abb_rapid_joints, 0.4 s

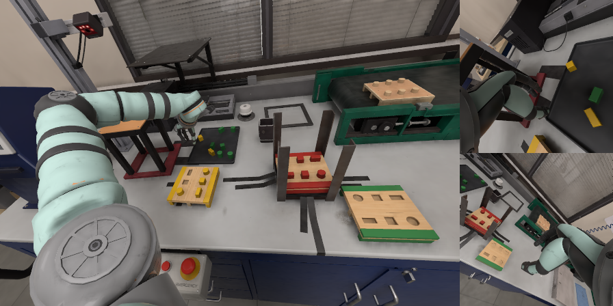R joints 118 52 -46 93 131 -120 81, 492 -56 422, 0 0 -100, 86 50 0, 26, tips 13 13 104, 13 66 105, 5 36 62. L joints 91 107 -99 97 -140 96 -95, 413 625 91, -1 -1 -100, 15 -99 1, 31, tips 13 -18 104, 20 -62 106, 5 -61 105. Torso joints 175. Base. Head 46 33. Camera 168 65 499, 46 60 -65, 70 -70 -15
T_ROB_R: MoveAbsJ [117.5,52.4,-46.4,93.0,130.8,-119.7,81.1], vmax, fine, tool0;
T_ROB_R: g_MoveTo 26.1;
T_ROB_R: Set_thumb [12.9,12.7,104.2];
T_ROB_R: Set_index [12.8,66.4,105.2];
T_ROB_R: Set_middle [5.4,36.4,62.0];
T_ROB_L: MoveAbsJ [90.8,106.7,-99.3,96.8,-139.5,96.0,-95.2], vmax, fine, tool0;
T_ROB_L: g_MoveTo 31.4;
T_ROB_L: Set_thumb [12.7,-17.6,104.2];
T_ROB_L: Set_index [20.1,-61.8,105.7];
T_ROB_L: Set_middle [5.2,-61.4,105.0];
Set_torso [174.9];
Set_base [0.0,0.0,0.0];
Set_head [45.6,32.6];

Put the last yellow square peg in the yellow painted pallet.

T_ROB_R: MoveAbsJ [117.5,52.5,-46.4,93.1,130.8,-119.7,81.1], vmax, fine, tool0;
T_ROB_R: g_MoveTo 26.5;
T_ROB_R: Set_thumb [12.9,12.0,104.2];
T_ROB_R: Set_index [12.8,66.9,105.1];
T_ROB_R: Set_middle [4.7,36.9,62.3];
T_ROB_L: MoveAbsJ [89.7,95.9,-103.6,70.8,-124.4,68.9,-113.3], vmax, fine, tool0;
T_ROB_L: g_MoveTo 31.2;
T_ROB_L: Set_thumb [12.8,-17.4,104.2];
T_ROB_L: Set_middle [5.2,-61.0,105.0];
Set_head [45.4,32.6];
